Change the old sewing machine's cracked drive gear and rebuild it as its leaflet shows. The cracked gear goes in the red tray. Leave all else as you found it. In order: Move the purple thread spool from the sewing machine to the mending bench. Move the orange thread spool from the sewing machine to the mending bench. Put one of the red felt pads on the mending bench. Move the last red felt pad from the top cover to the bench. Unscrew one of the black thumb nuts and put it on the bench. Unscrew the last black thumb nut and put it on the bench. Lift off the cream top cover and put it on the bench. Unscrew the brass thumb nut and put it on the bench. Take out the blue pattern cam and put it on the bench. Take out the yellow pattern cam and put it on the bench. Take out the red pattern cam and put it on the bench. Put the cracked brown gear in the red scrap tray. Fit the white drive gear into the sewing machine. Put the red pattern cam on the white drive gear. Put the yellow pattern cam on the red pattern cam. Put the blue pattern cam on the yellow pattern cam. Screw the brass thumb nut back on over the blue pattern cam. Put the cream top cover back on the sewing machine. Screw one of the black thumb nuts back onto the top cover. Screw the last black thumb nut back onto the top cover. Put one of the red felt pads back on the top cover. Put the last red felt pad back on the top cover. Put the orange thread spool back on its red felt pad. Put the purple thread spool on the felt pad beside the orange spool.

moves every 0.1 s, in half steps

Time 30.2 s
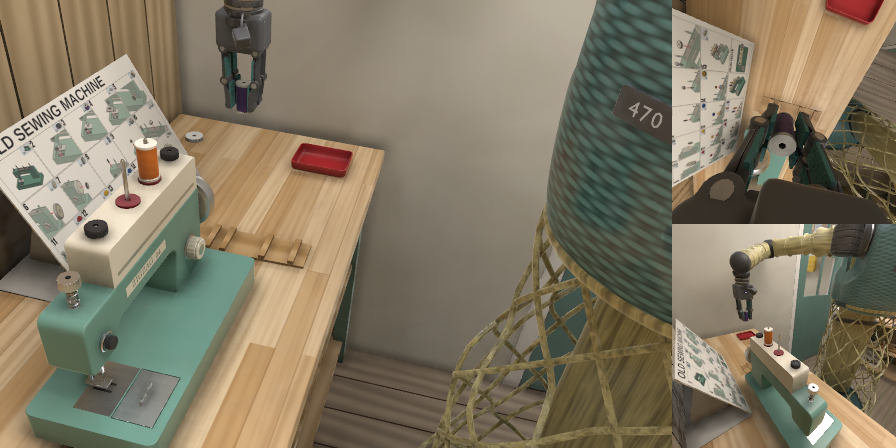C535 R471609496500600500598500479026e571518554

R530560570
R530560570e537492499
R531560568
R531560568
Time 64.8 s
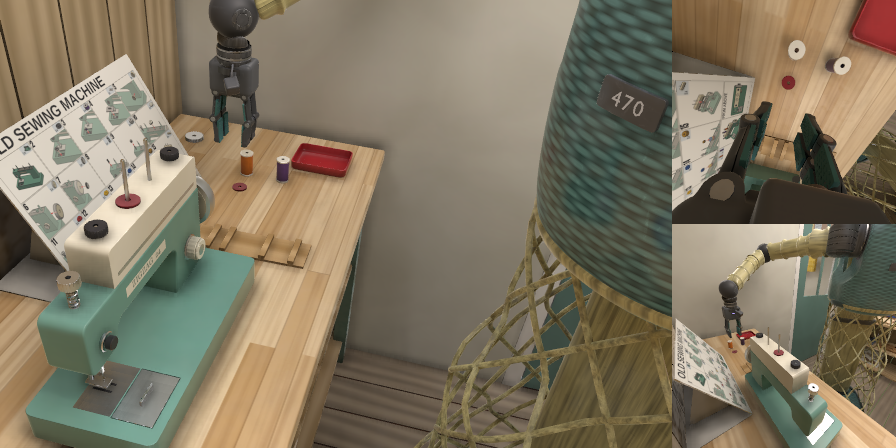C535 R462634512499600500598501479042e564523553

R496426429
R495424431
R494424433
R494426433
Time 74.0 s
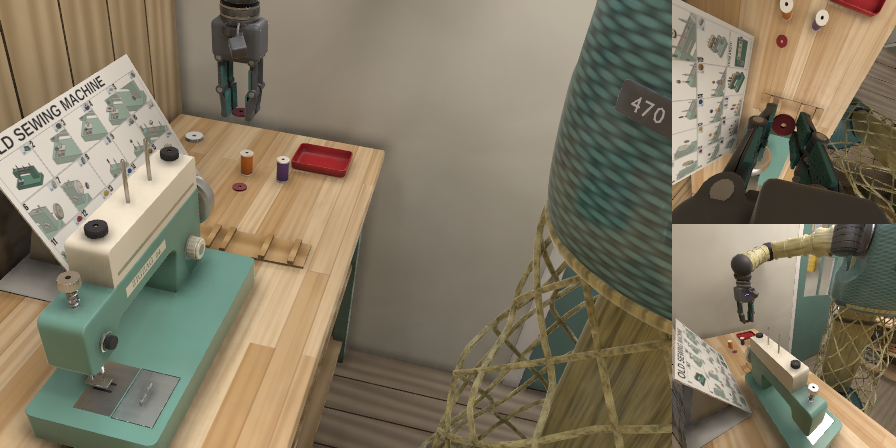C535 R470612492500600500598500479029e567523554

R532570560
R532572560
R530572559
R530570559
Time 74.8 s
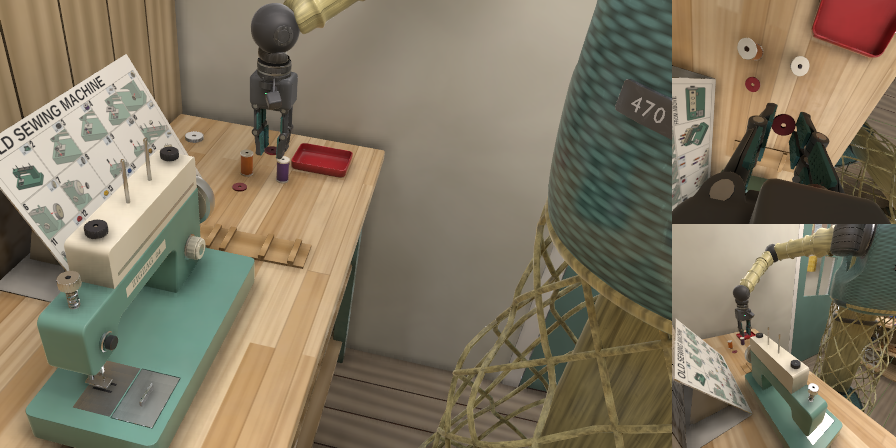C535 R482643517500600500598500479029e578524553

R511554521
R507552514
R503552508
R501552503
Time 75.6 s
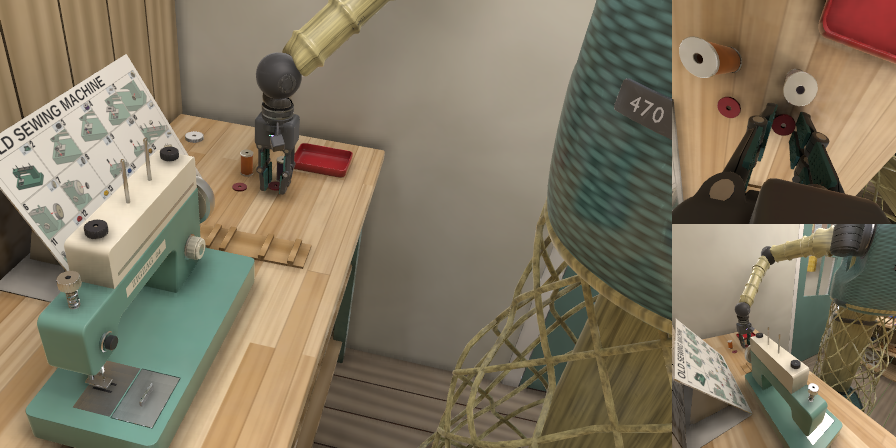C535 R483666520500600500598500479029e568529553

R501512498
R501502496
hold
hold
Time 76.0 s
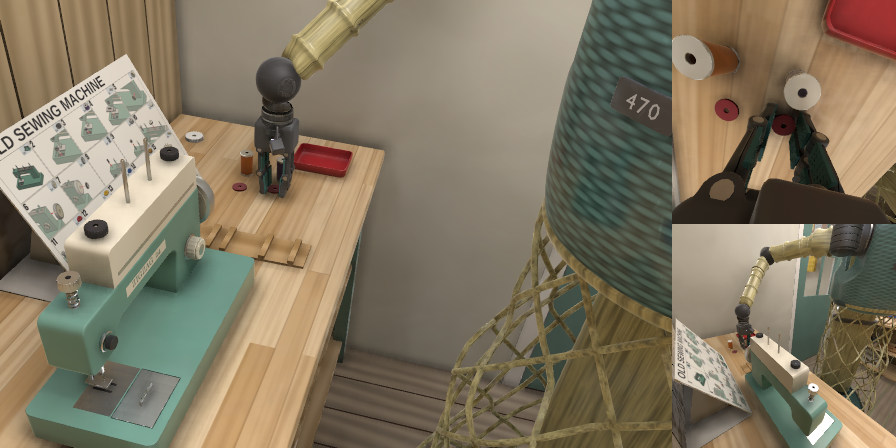C535 R483667520500600500598500479029e567529553

hold
hold
R503496497
R504496495
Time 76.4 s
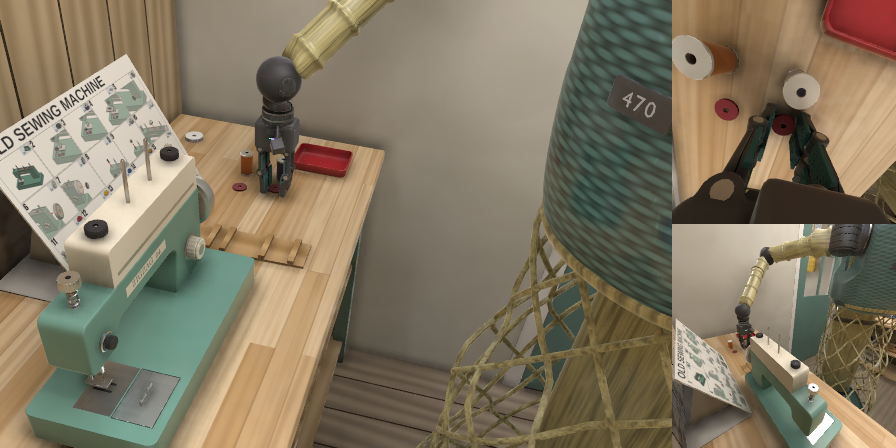C535 R483667520500600500598500479029e567529553

hold
hold
hold
R499502497
R499506497
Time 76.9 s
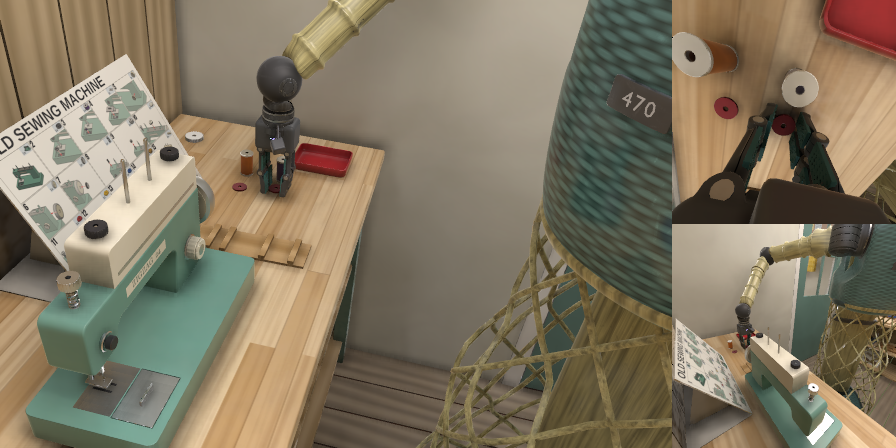C535 R483667519500600500598500479029e568529553

R501510498
R502510501
R500508500
R500508500
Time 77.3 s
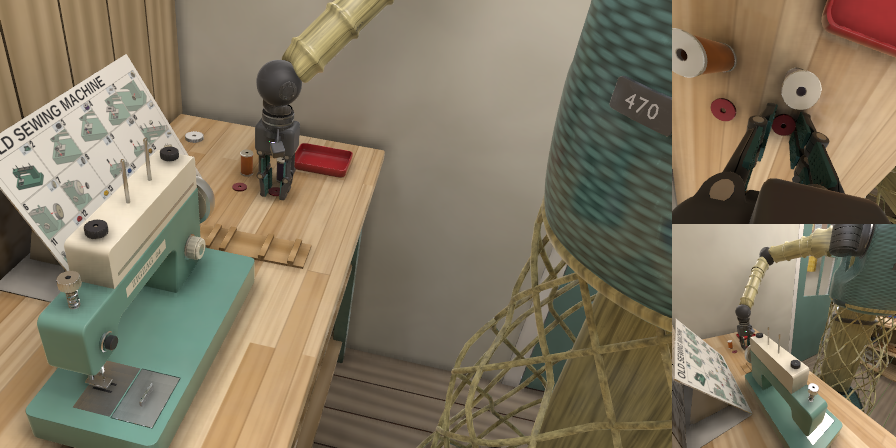C535 R483669519500600500598500479029e566529553

hold
hold
hold
hold
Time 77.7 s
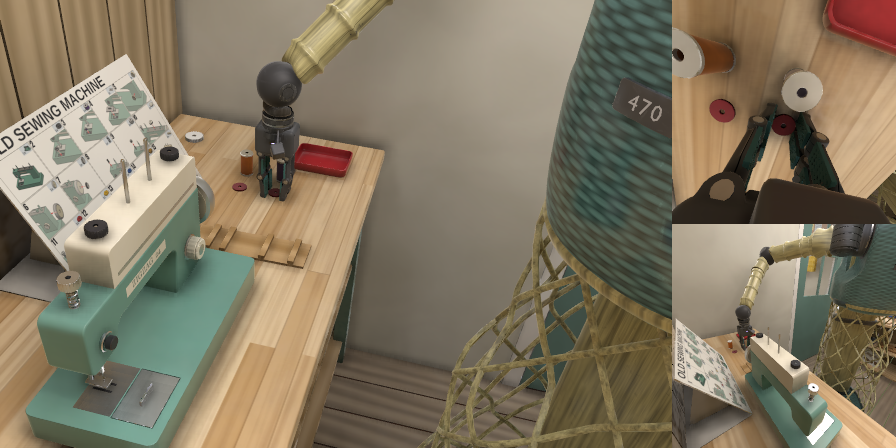C535 R483669519500600500598500479029e565530553

hold
R497502501
R497504501
R499504502
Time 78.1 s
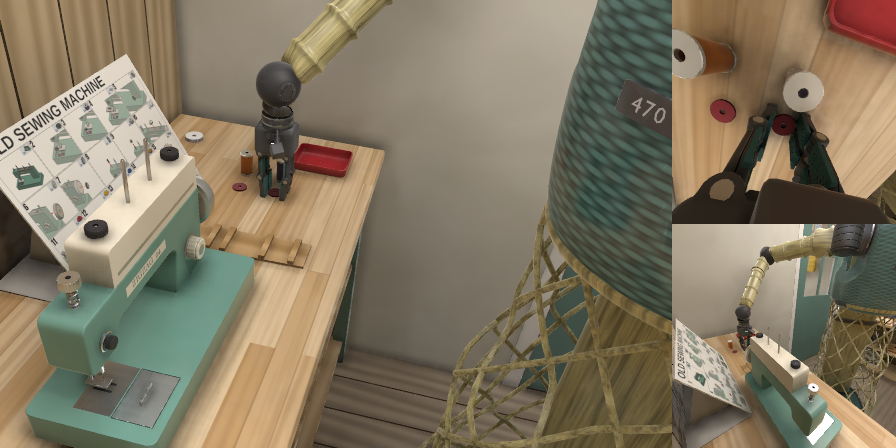C535 R483669519500600500598500479029e565530553

hold
hold
R499504502500500500514
R499504502500500500513
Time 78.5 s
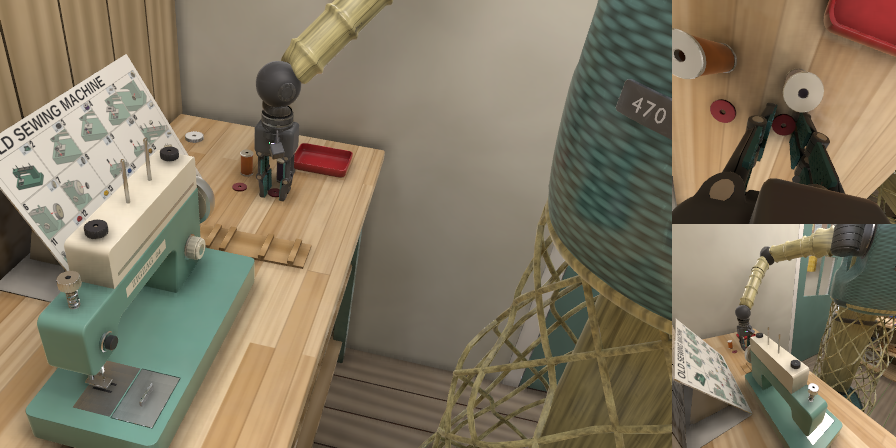C535 R483669520500600500598500479039e565530553

hold
hold
hold
hold
R500488500500506500500
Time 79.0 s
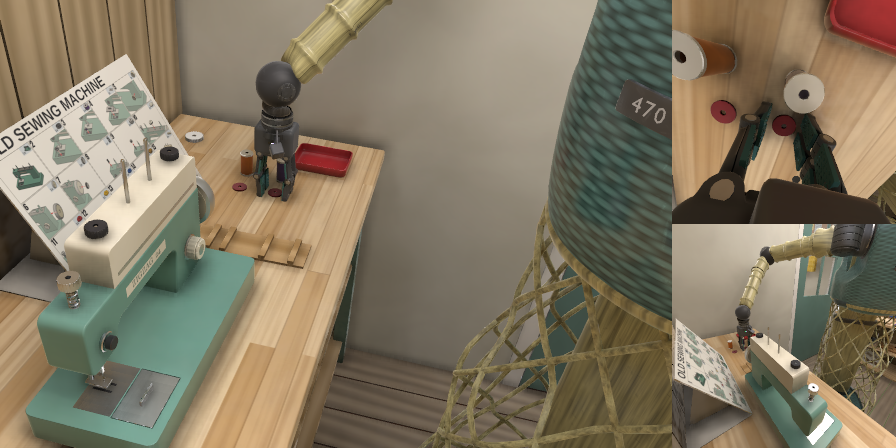C535 R483669520500600500598500479042e565530553

R502470501500512500500
R501450498500518500500
R502438494500522500500
R502434494500524500500e548496499
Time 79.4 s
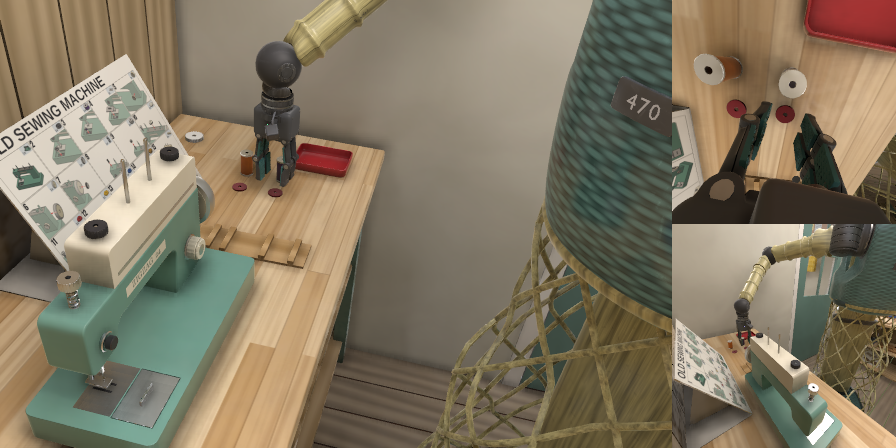C535 R483658520500600500594500465042e572528553

R503434493502524501500
R497436486502528501500
R492440482500530500500
R488448476500532500500
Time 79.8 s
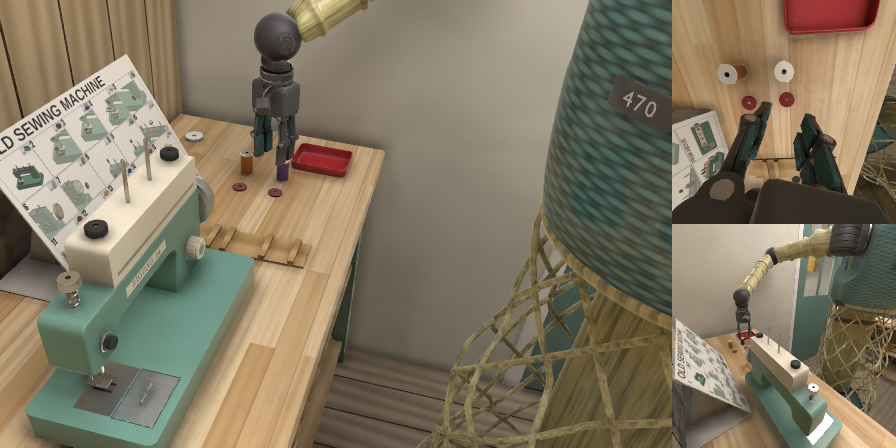C535 R481645518499600500584500445042e580527553

R487456469500534500500
R487460467500536500500
R485462468500534500503
R484462466500534500500
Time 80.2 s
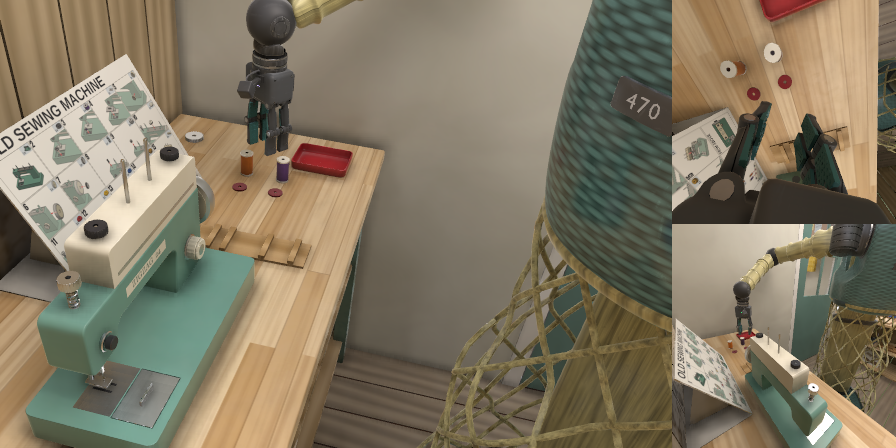C535 R478636511499600500566501425046e581529553

R481462467499536497500
R482464469499536497496
R482464469500534500500
R482464469500534500500
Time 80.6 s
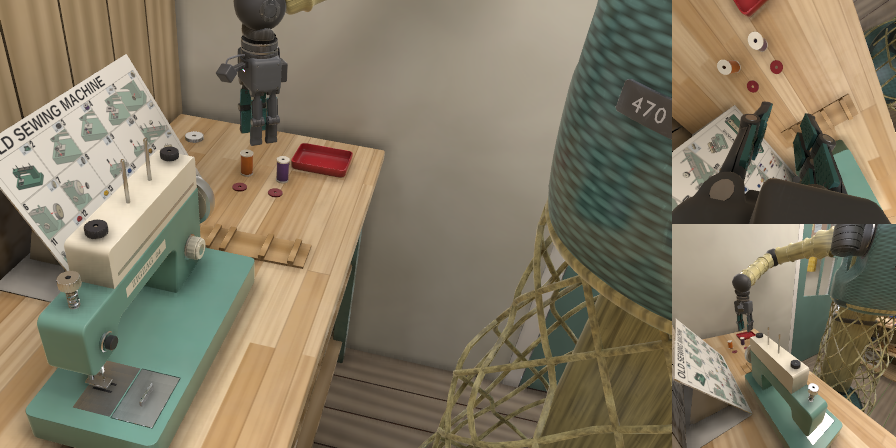C535 R475627503500600500543500410041e578531553

R485464468500534500500
R484460464500534500500
R484458464500534500500
R486460464500534500500
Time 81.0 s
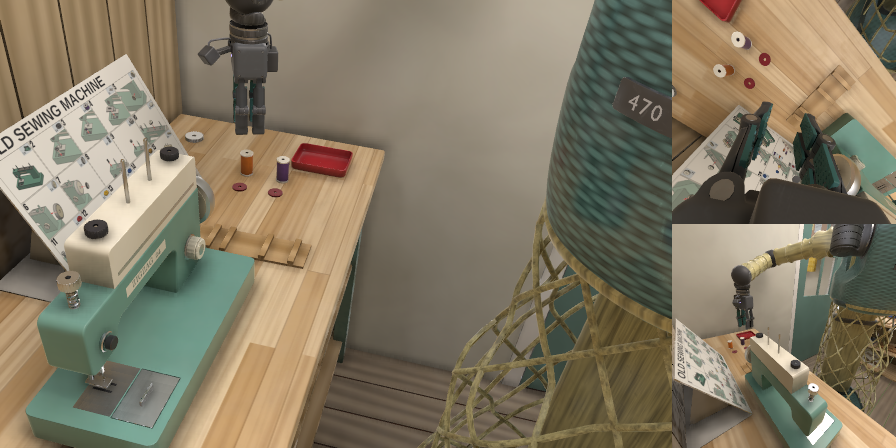C535 R471619496500600500518500402041e574532553

R485460466500534500500
R485460466500536500500
R485462466500536500500
R483462467500534500500
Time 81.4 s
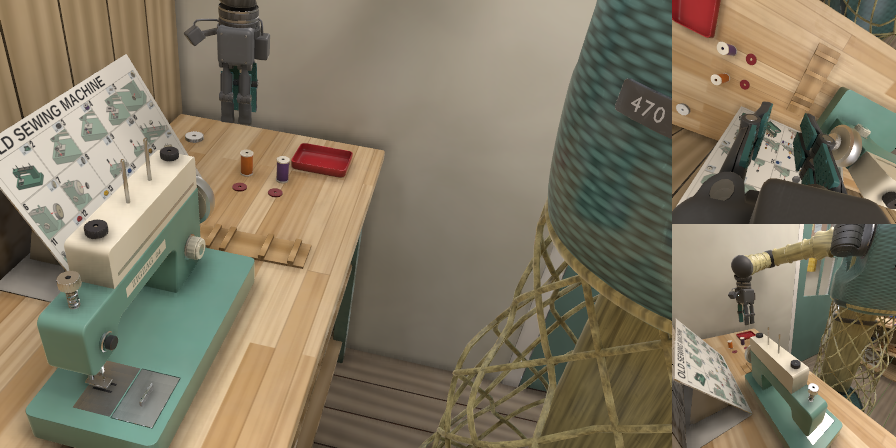C535 R468610489500600500491500400041e569534552

R482460469500534500500
R484462470500534500500
R484464466498534499503
R483468461498534499500
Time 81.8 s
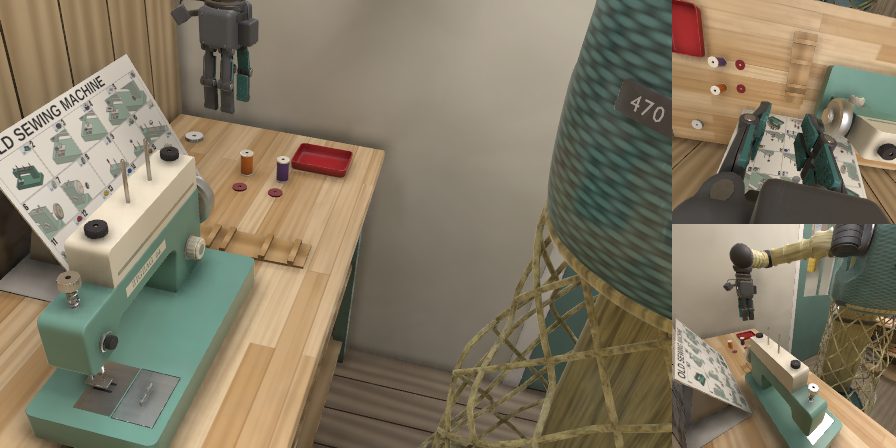C535 R464602482500600500464500407044e562535552

R484472459500534500497
R483474455500534500500
R483476455500534500496
R483480457500534500500
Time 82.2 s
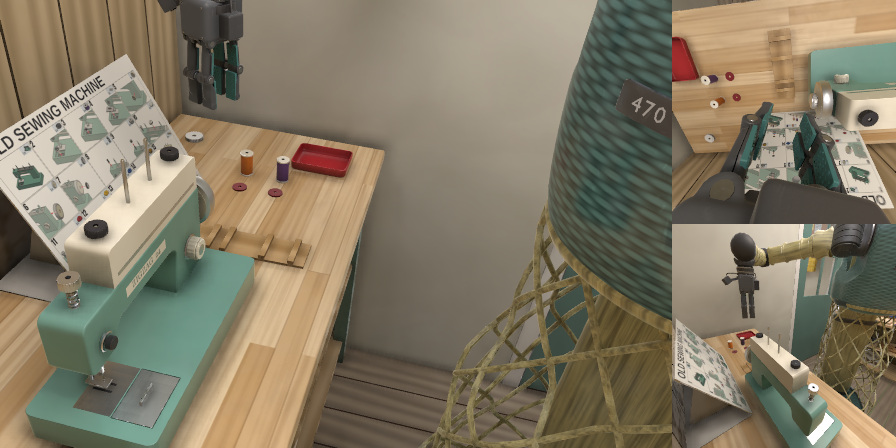C535 R460596472500600500441500419039e553534551

R482484454500536500500
R482488452500534500500
R483490450500534500500
R482492448500534500500
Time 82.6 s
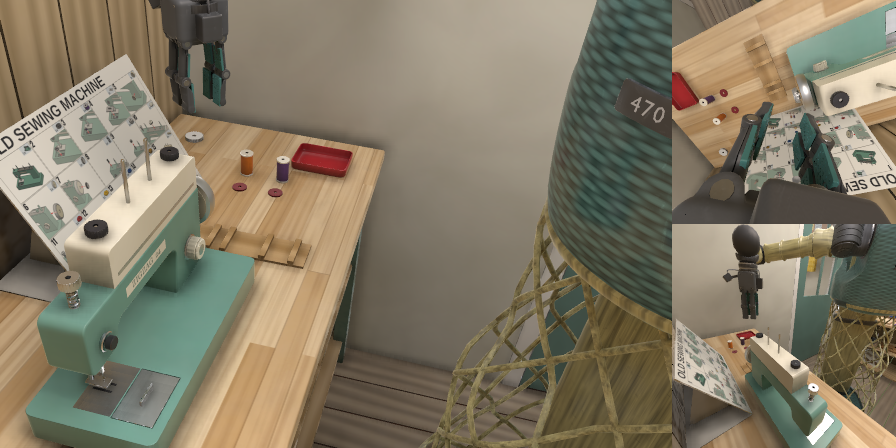C535 R456594462500600500421500438039e541531549

R480494447500534500500
R481498450500534500500
R482500448498536499503
R484500448497536501500
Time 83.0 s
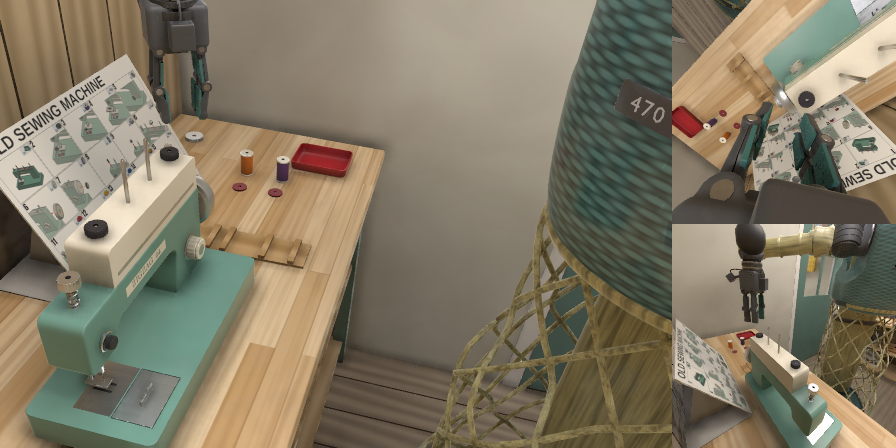C535 R452594450500600500408500461043e527527545

R486502454499534502500
R488508459500534500496
R490514466500534500500
R495524481500534500500
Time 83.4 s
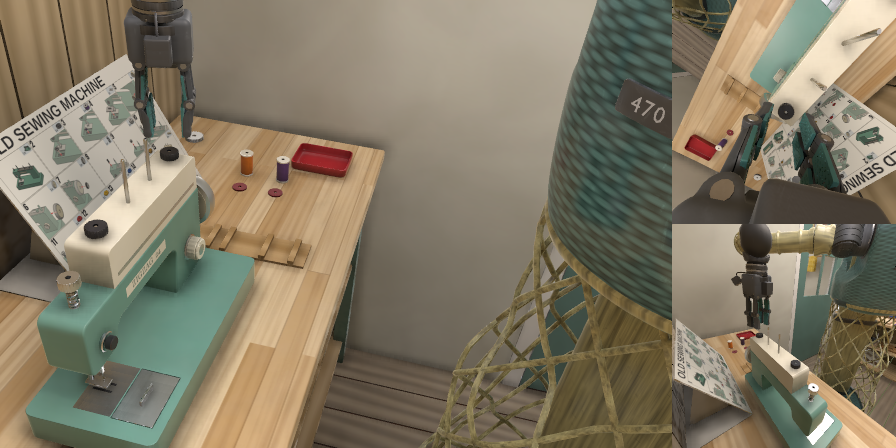C535 R449596442500600501401500487038e516522541

R498530493499534502500
R501528498499530502500
R501524498498524499500
R501512498500512500500
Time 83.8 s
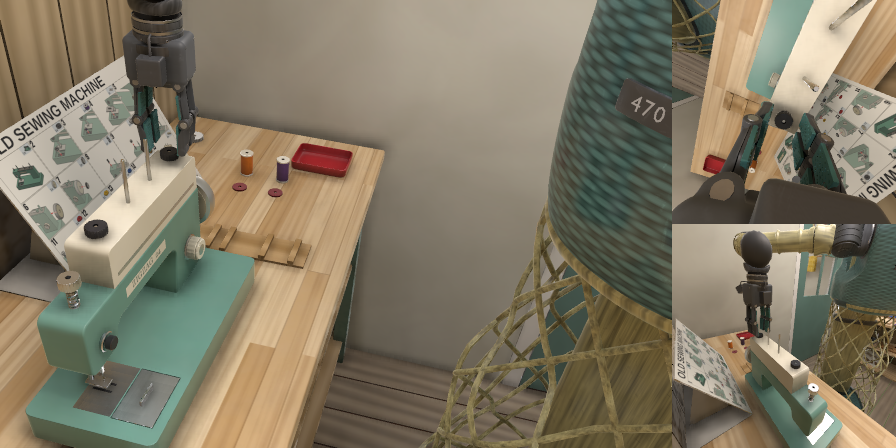C535 R449603442500600500400500508038e514522540

hold
hold
hold
R501500498
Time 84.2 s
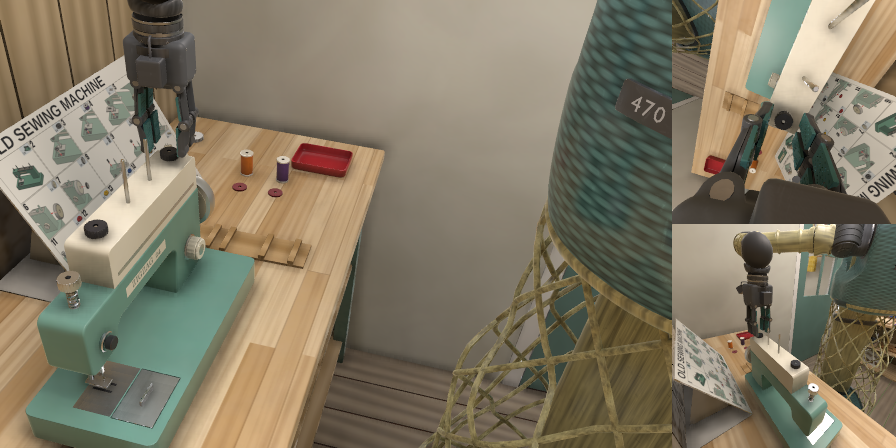C535 R449602442500600500400500508038e514522540

hold
R500504500
R502510501
R503512499
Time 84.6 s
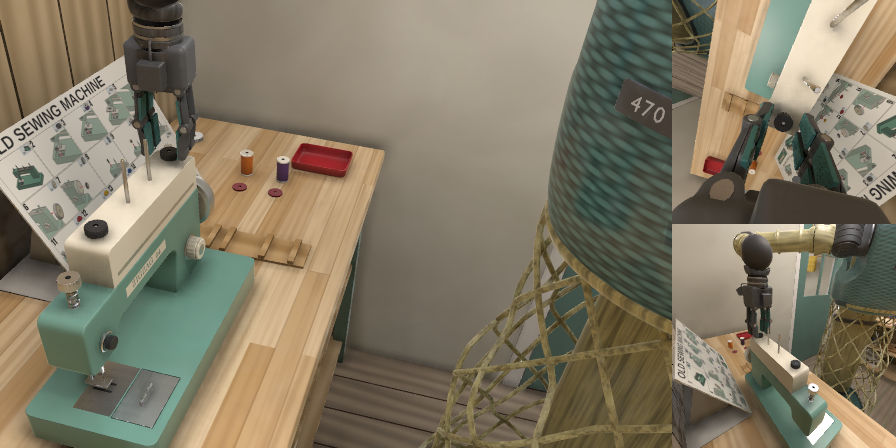C535 R449604442500600500400500508038e514522540

R501512498500502500500
R501512498
R503512499
hold
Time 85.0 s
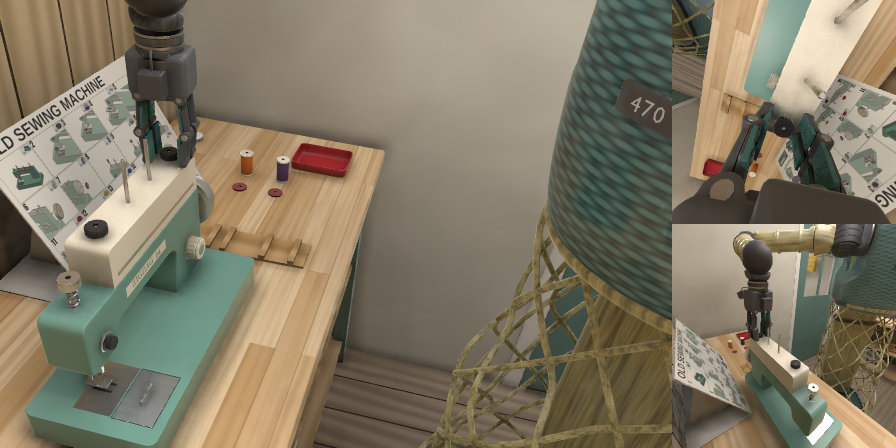C535 R449607442500600500400500509038e513521540

hold
R501500498500500500474
hold
hold
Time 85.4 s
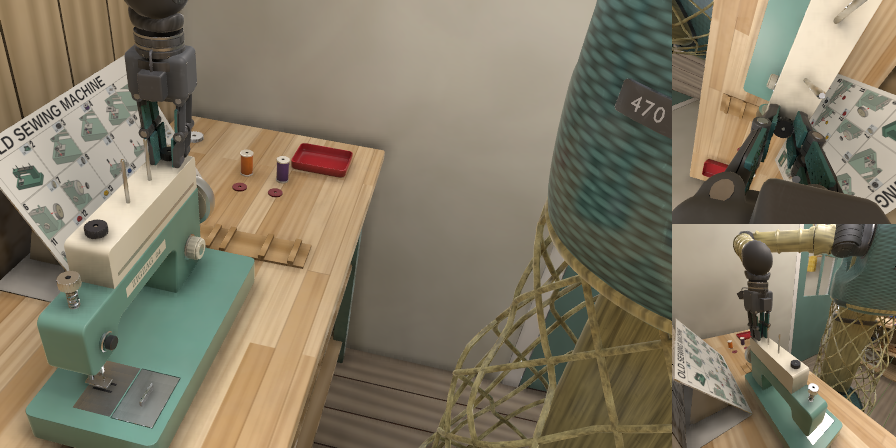C535 R449607442500600500400500509022e513521540

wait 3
R503498499
R503498499500496500500
R502496501500480500500
R502496501500458500500
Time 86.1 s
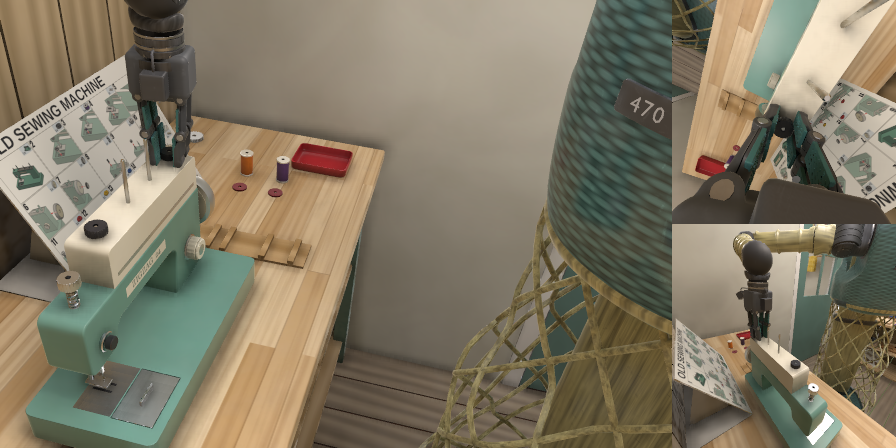C535 R449607442500600500400500498022e513521540

R503496499500432500500
R503496499500410500500
R503496499500400500500
R502496501500400500500
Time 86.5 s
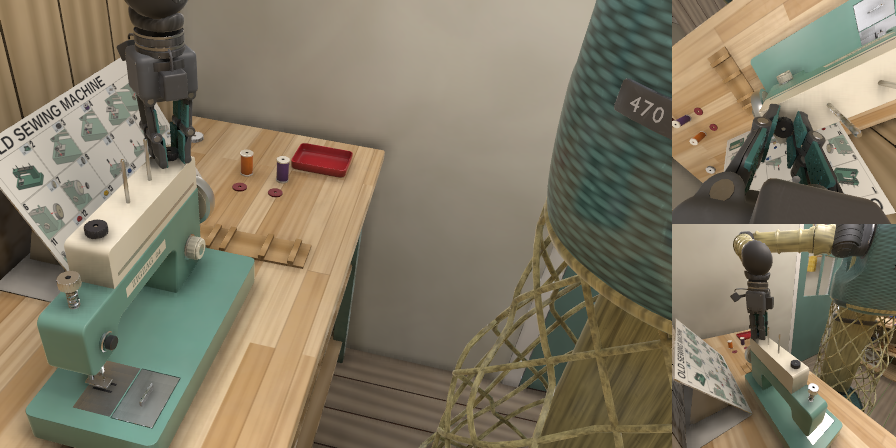C535 R449607442500600500423500436022e513521540

R502496501500400500500
R502496501500398500500
R502496501500398500500
R502496501500398500500
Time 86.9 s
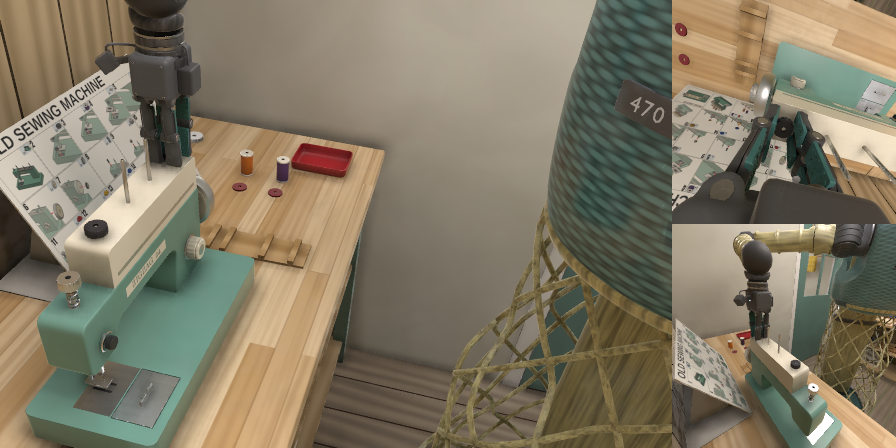C535 R449607442500600500489500401022e514522540

R503496499500400500500
R503496499500406500500
R503496499500442500500
R503496499500480500500
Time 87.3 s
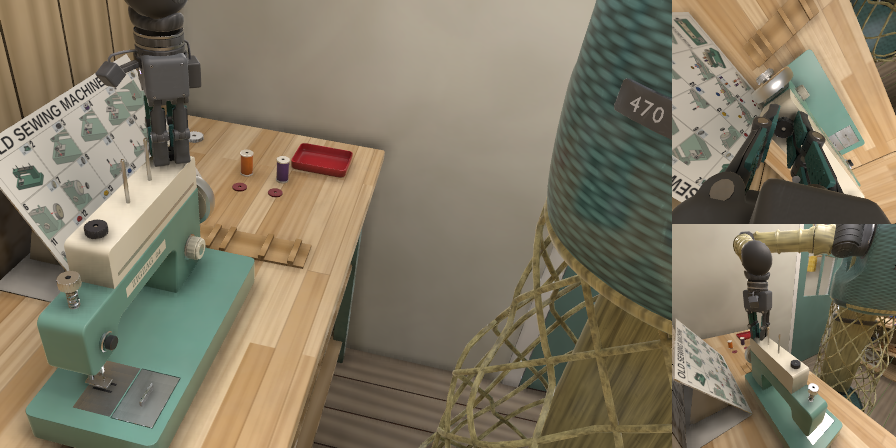C535 R449607442500600500542500409022e514522540

hold
hold
R503496499500458500500
R503496499500414500500
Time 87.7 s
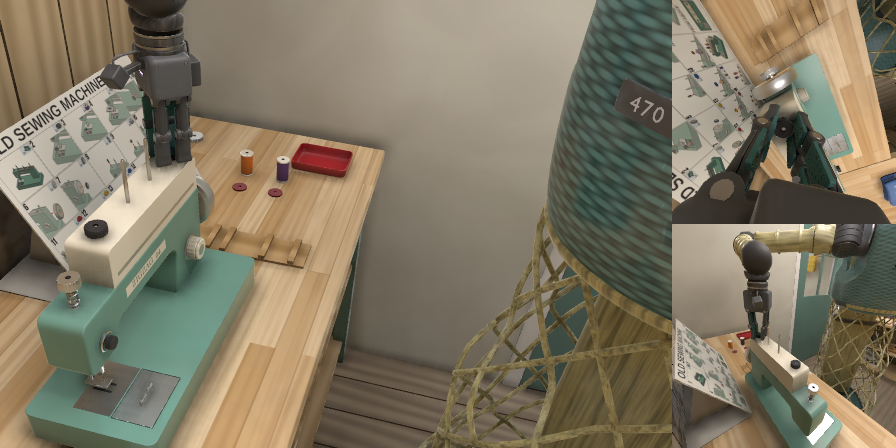C535 R449607442500600500561500421022e514522540

R503496499500400500500
R503498499500400500500
R503498499500400500500
R503498499500400500500
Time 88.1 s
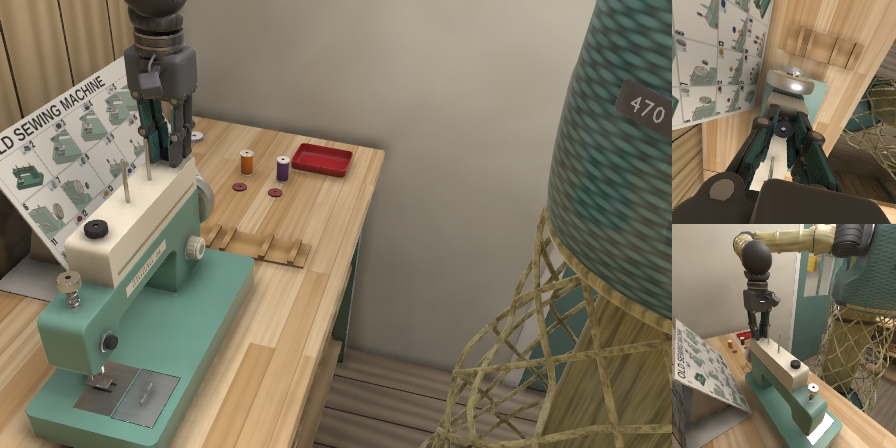C535 R449607442500600500599500486022e513522540

R503498499500400500500
R503498499500400500500
R503498499500400500500
R503498499500400500500
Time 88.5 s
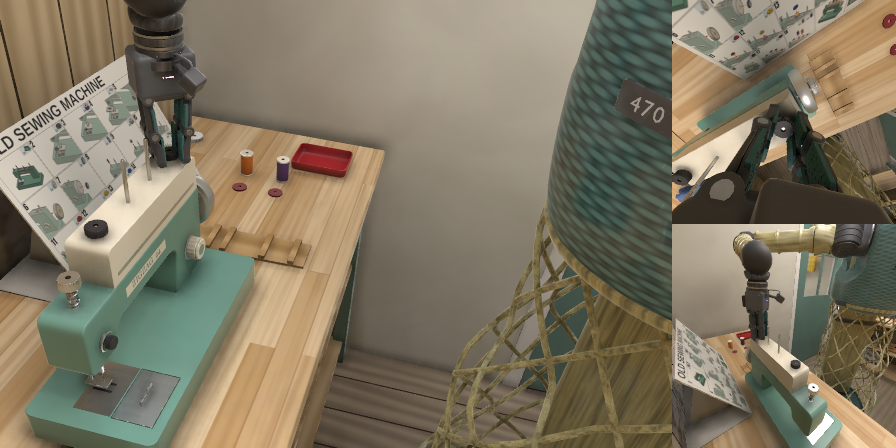C535 R449607442500600500581500559022e513522540

R503498499500400500500
R503498499500400500500
R503498499500400500500
R503498499500400500500
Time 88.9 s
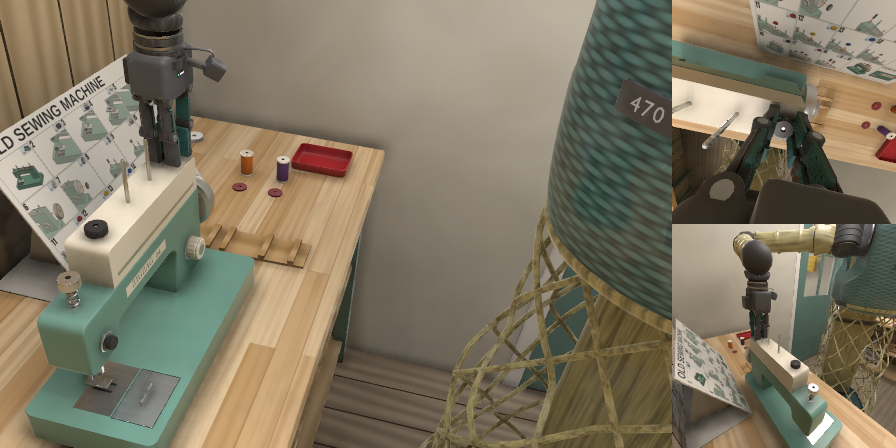C535 R449607442500600500517500598022e513522540

R503498499500400500500
R503498499500400500500
R503498499500402500500
R503498499500408500500
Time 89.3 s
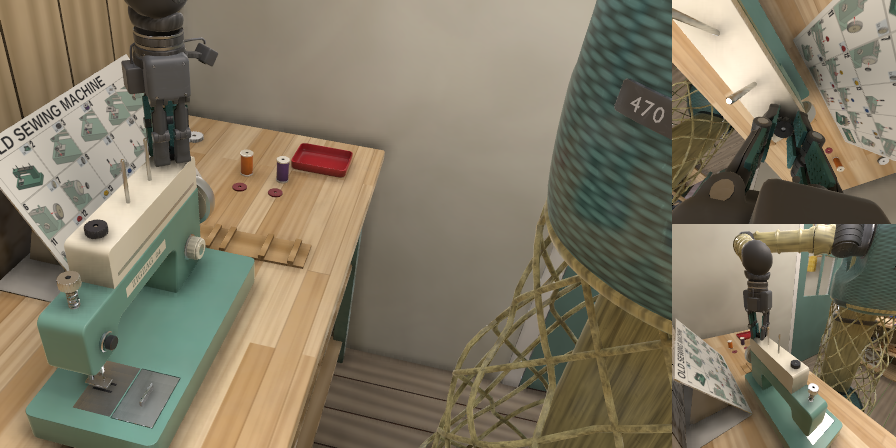C535 R449607442500600500445500583022e513522540

R503498499500442500500
hold
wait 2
R503494499
R503492499
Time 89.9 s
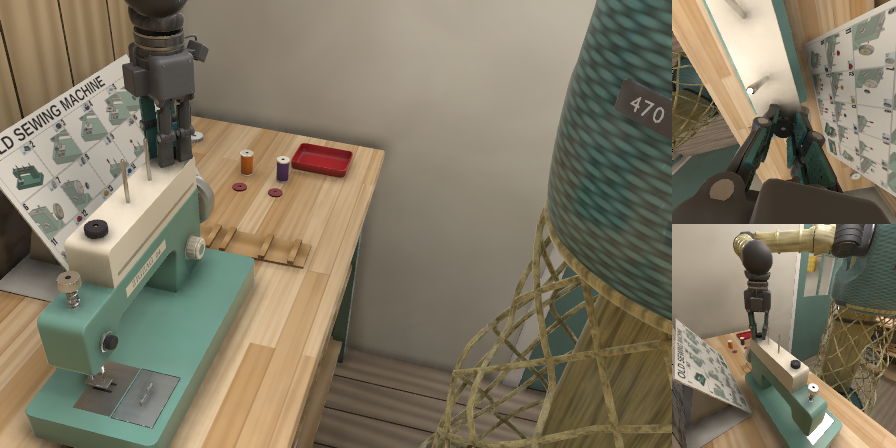C535 R449607442500600500432500573022e513522540

hold
hold
R503494499
R503496499498500499514
R503498499498500499513
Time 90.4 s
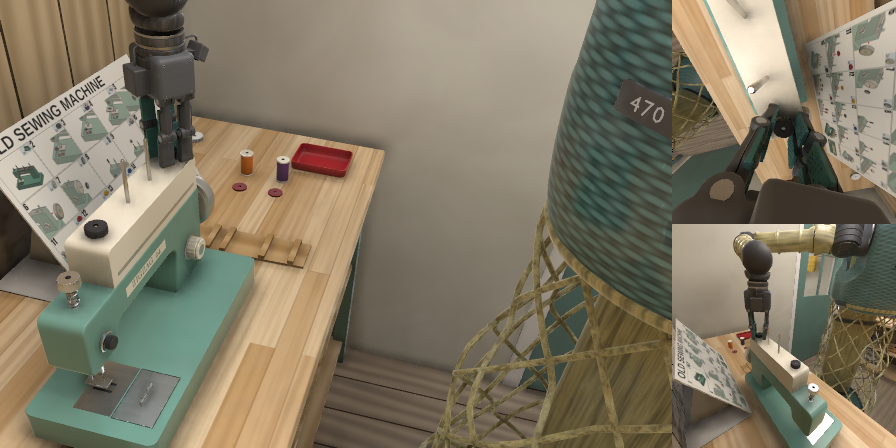C535 R449607442500600500431500573035e514522540

hold
hold
R498500499500508500500
R500500500500542500500
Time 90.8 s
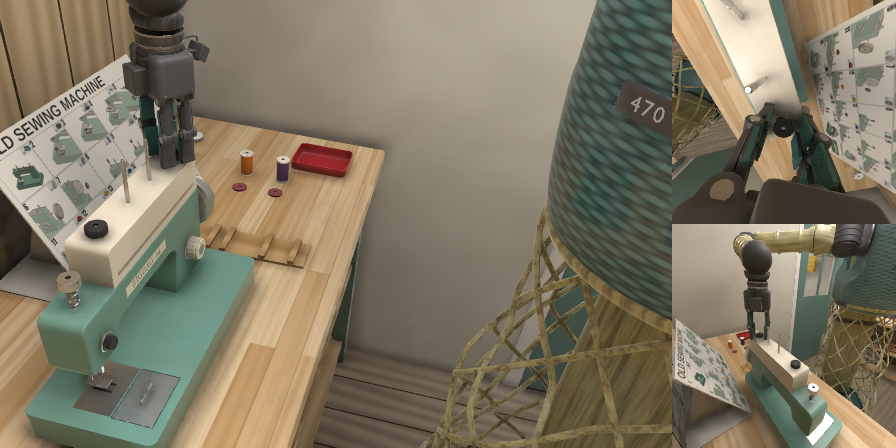C535 R449607442500600499437500577035e514522540

R501500498500580500500
R501498498500596500500
R501498498500598500500
R501500498501598498500
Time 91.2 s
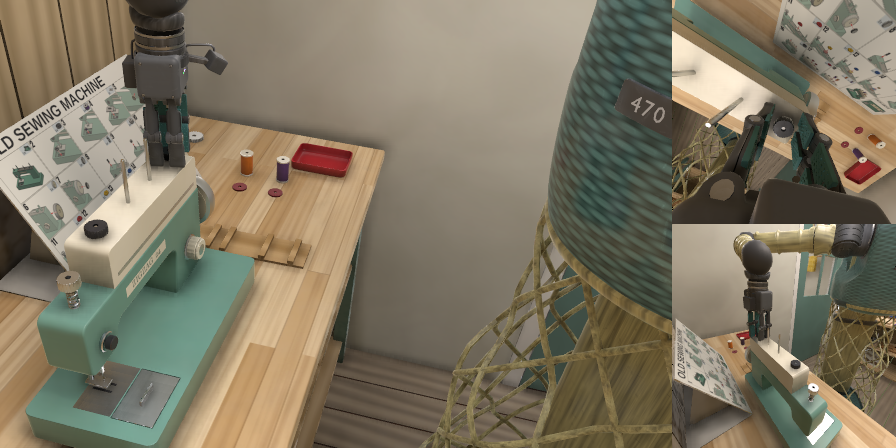C535 R449607442500600500504500600035e514522540

R500500500501598498500
R500498500500598500500
R503498499500598500500
R503500499500596500500
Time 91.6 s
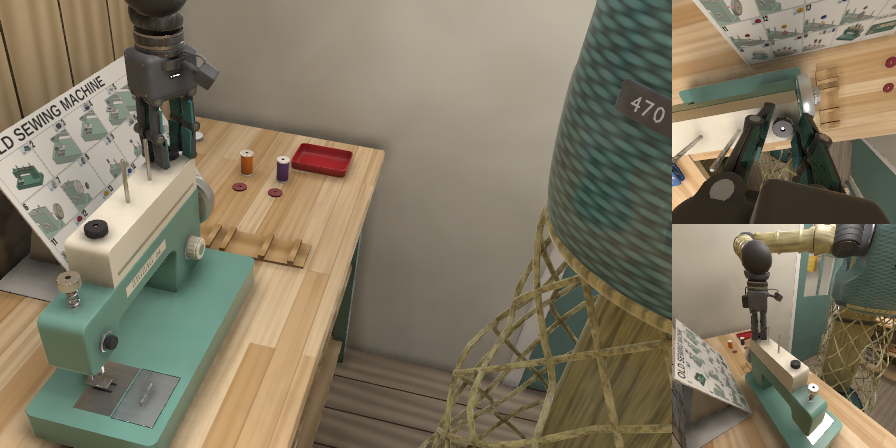C535 R449607442500600500571500570035e514522540

R501500498500598500500e500494500
R501498498500598500500
R503498499500598500500
R501498498500598500500
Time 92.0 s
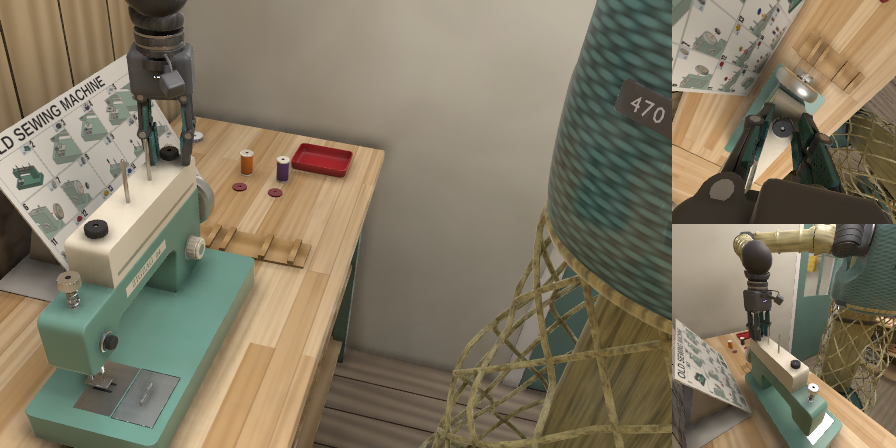C535 R449607442500600500600500502035e514522540

R500500500500598500500
R500500500500596500500
R501498498500598500500
R501498498500598500500
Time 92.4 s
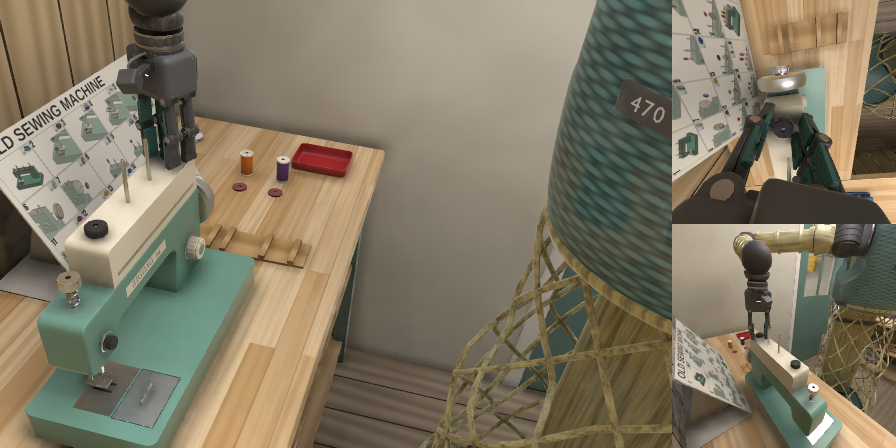C535 R449607442500600500574500433035e514522540

R501500498500598500500
R500500500500598500500
R500498500500598500500
R501498498500596500500
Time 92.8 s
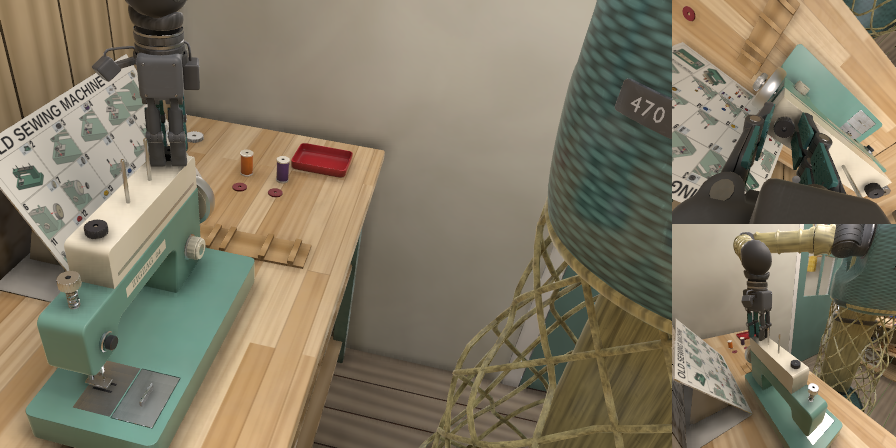C535 R449607442500600500508500400035e514522540

R503500499500596500500
R503500499500598500500
R501498498500598500500
R501498498500598500500
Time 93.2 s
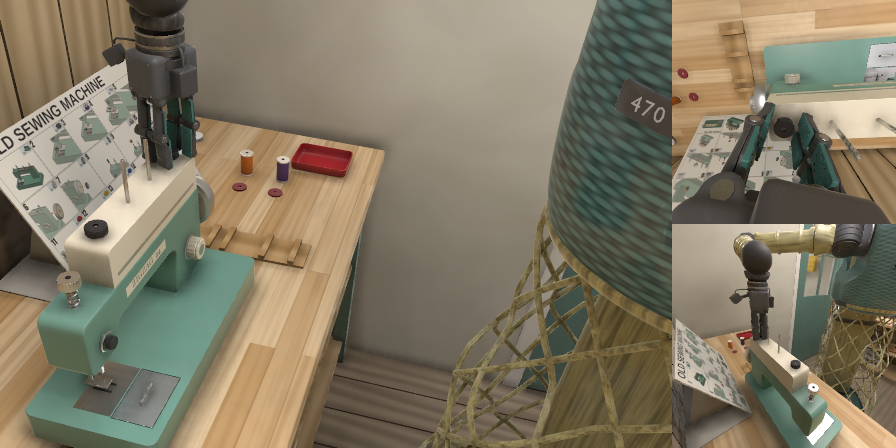C535 R449607442500600500438499421035e514523540

R501498498500598500500
R501498498500598500500
R503500499501598498500
R503500499501598498500
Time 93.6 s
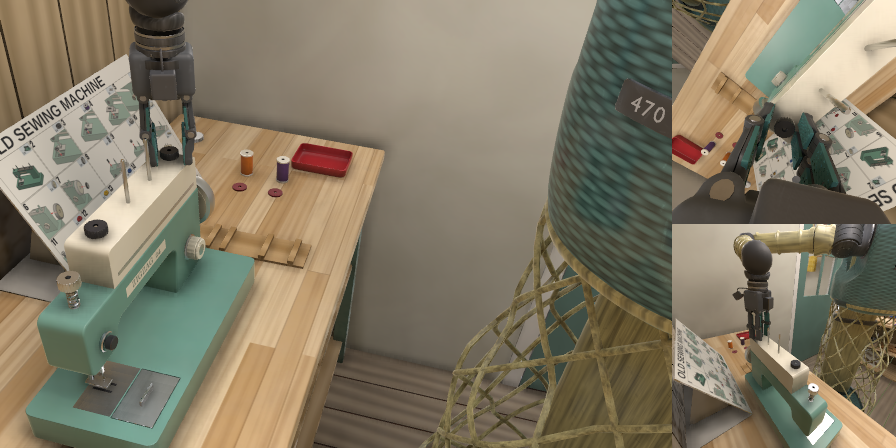C535 R450607442500600500401500485035e514523540

R500498500500572500500
R498498499500532500500
R501498498
R501498498500500500477
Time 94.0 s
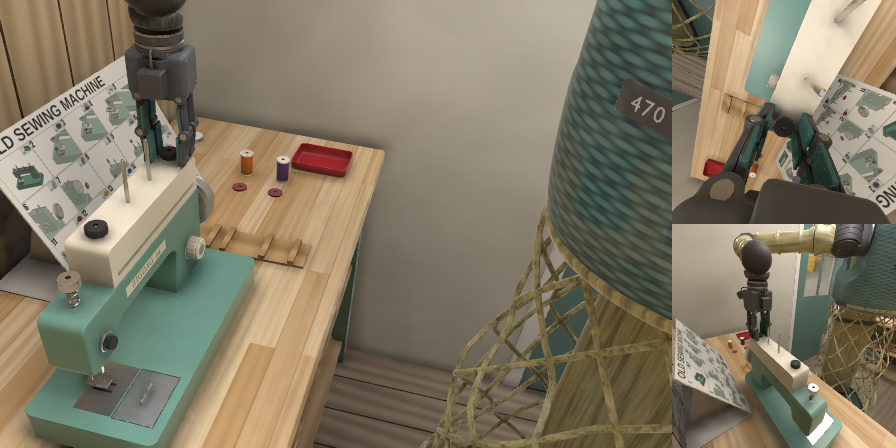C535 R449607442500600500400500509034e514523540

hold
hold
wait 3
R503492499
R503490499500492500500
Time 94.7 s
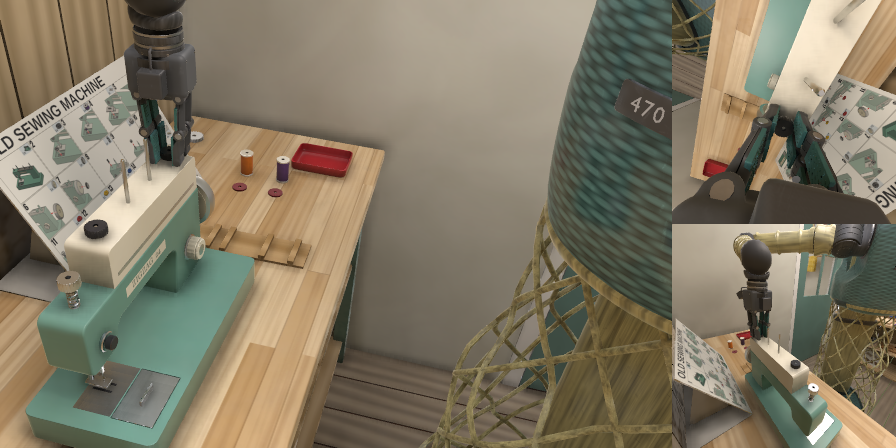C535 R449607442500600500400500509022e514523540

R503490499499458502500
R503490499499420502500
R503490499502404501500
R503490499502402501500
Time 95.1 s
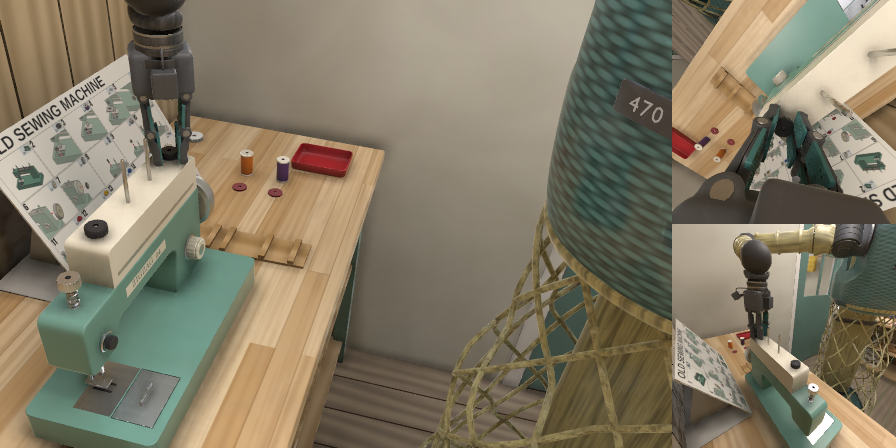C535 R449607442500600500408500460022e514523540

R503490499499400502500
R503488499500400500500
R503490499500400500500
R503490499500400500500
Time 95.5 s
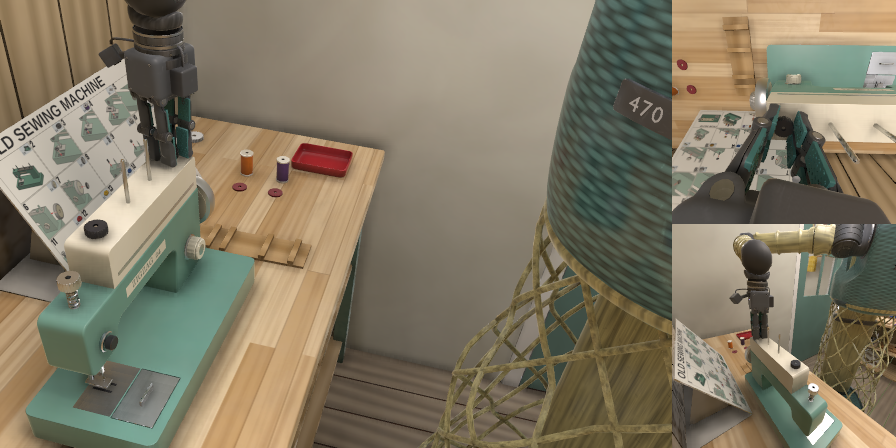C535 R449607442500600500461500408022e514523540

R504490500500402500500
R504490500500402500500
R504490500500400500500
R504490500500400500500
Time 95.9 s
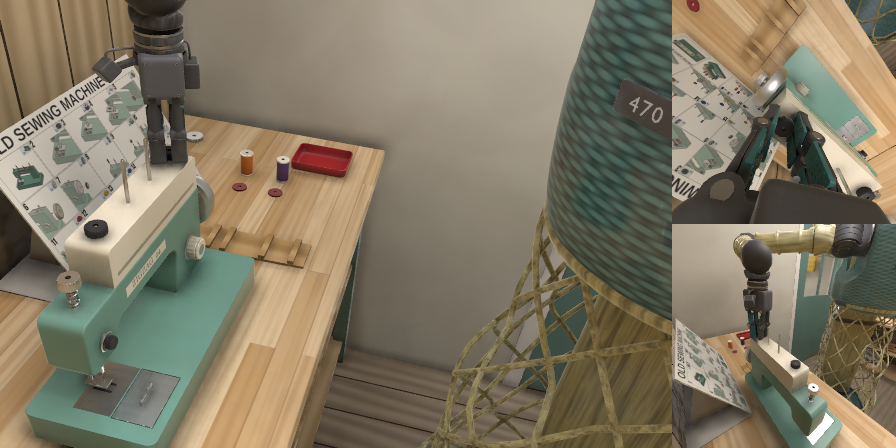C535 R449606442500600500535500406022e514523540

R504490500500400500500
R503490499500400500500
R503490499500402500500
R503490499500402500500
